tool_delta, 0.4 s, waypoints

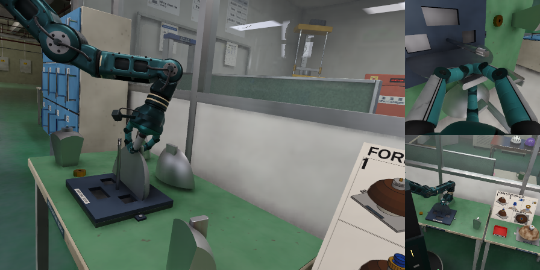R -184 191 720, -42 82 38, -7 -44 89, 10, tips 0 -5 150, 5 3 152, -25 14 152. Base. Camera 334, 2 18 98, 99 -11 0

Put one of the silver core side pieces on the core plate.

R503503495500500500524t500528478i464479461m540477471 B500500500
